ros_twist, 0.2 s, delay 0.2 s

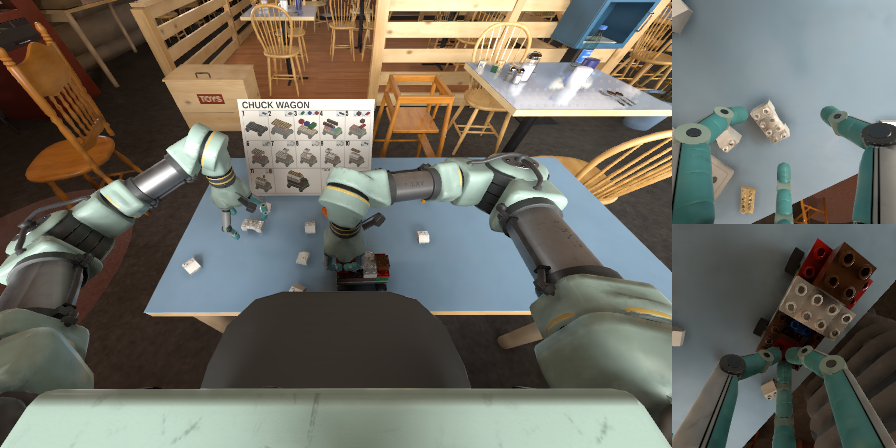R 361 -16 796, 0 1 -100, -100 -3 0, 6, tips 0 -12 147, 9 5 146, -9 5 146. L 508 266 784, 0 0 -100, -99 16 0, 92, tips 0 54 146, 46 -27 147, -47 -27 147. Base. Head 0 52. Camera 98 1 1286, 62 0 -79, 0 -100 0

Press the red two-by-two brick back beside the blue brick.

right_twist: {linear: {x: -0.004, y: -0.002, z: 0.014}, angular: {x: 0.00, y: 0.00, z: 0.00}}
right_gripper: {position: 0.017}
right_thumb: {thumb_x: 0.000, thumb_y: 0.000, thumb_z: 0.000}
right_index: {index_x: 0.000, index_y: 0.000, index_z: 0.000}
right_middle: {middle_x: 0.000, middle_y: 0.000, middle_z: 0.000}
left_twist: {linear: {x: 0.000, y: 0.000, z: 0.000}, angular: {x: 0.00, y: 0.00, z: 0.00}}
left_gripper: {position: 0.092}
left_thumb: {thumb_x: 0.000, thumb_y: 0.000, thumb_z: 0.000}
left_index: {index_x: 0.000, index_y: 0.000, index_z: 0.000}
left_middle: {middle_x: 0.000, middle_y: 0.000, middle_z: 0.000}
cmd_vel: {linear: {x: 0.000, y: 0.000}, angular: {z: 0.00}}
head: {pan: 0.00, tilt: 0.00}
